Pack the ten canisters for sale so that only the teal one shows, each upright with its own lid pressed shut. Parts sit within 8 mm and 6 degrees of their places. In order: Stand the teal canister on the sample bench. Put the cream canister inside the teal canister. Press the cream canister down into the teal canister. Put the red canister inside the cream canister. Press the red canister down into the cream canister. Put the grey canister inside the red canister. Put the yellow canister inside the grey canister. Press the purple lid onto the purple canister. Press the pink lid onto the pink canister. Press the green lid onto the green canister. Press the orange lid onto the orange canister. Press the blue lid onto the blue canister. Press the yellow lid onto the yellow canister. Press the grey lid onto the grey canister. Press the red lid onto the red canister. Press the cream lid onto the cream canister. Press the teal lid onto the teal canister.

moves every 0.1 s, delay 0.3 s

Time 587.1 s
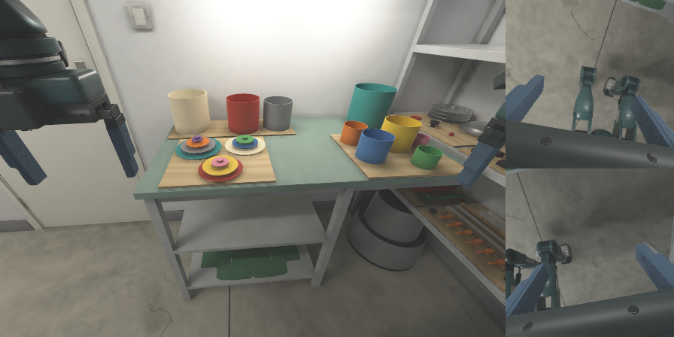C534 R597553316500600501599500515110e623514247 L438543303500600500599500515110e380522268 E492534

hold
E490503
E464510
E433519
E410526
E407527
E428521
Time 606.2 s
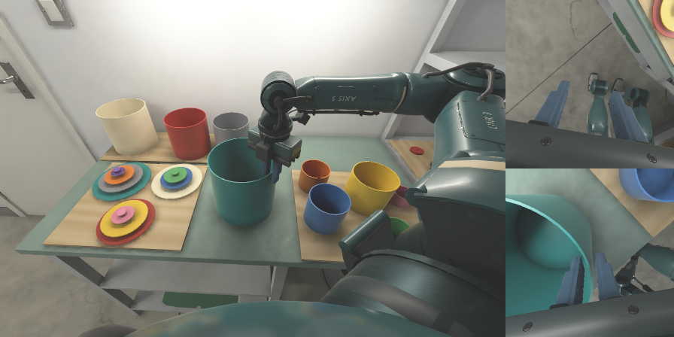C542 R506592338500600500579500438021e581535328 L384565266500600500582500558050e369527195 E465542

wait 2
R500485500
R501472502
R504470509500501500500
R509479518500502500500
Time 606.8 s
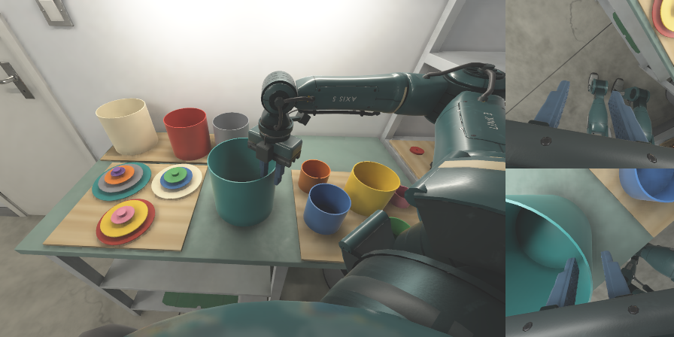C542 R506591338500600500579500438030e581535328 L384565266500600500582500558050e369527195 E465542

R514488533500504500500
R518494545500506500500
R522497551500507499500
R523497551500508499500
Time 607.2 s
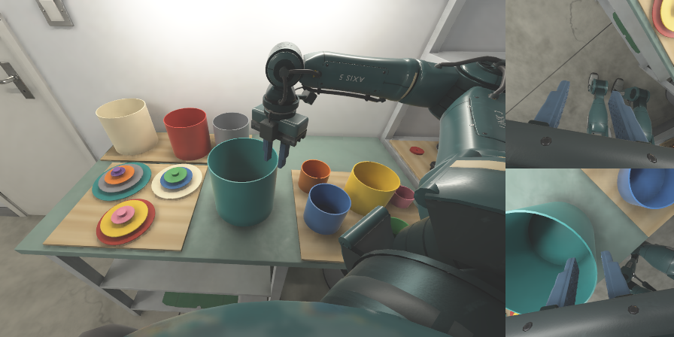C542 R509580343500600501577501437030e582533328 L384565266500600500582500558050e369527195 E465542

R524499551500508500500e498497501
R524501552501507500500
R524502553501507500500
R523502553501508499500
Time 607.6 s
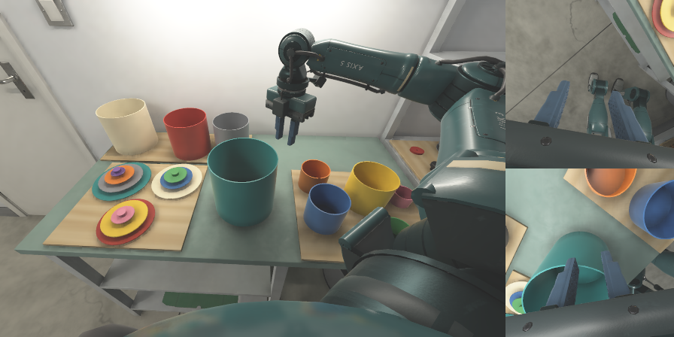C542 R517579364500600500570500429030e583534327 L384565266500600500582500558050e369527195 E465542

R523501552501508499500
R521500549501507499500
R517500540501506500500
R513500530501504500500
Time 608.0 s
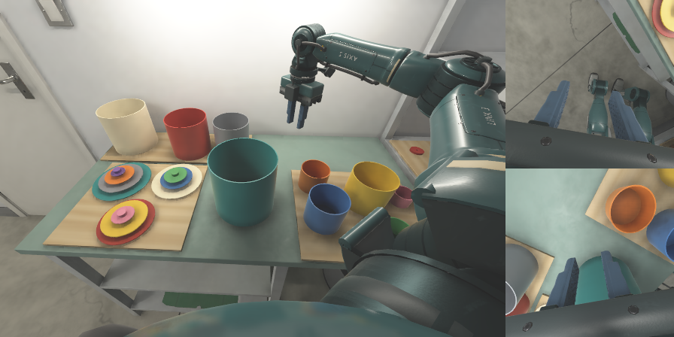C542 R528579387500600500562500421030e578533330 L384565266500600500582500558050e369527195 E465542

R507500517
R502500507
hold
hold
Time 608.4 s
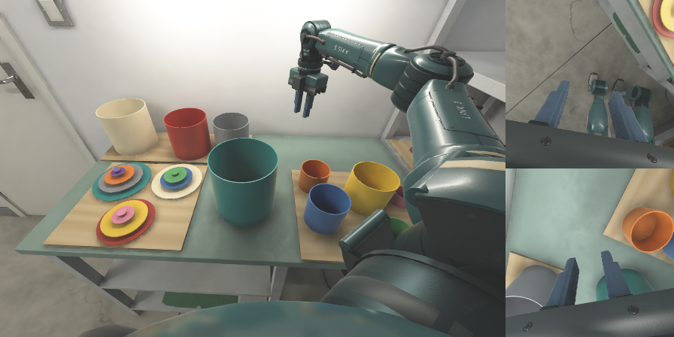C542 R535579402500600500556500417030e569532334 L384565266500600500582500558050e369527195 E465542

hold
B505503505
B515510514
B526517525
B536523535
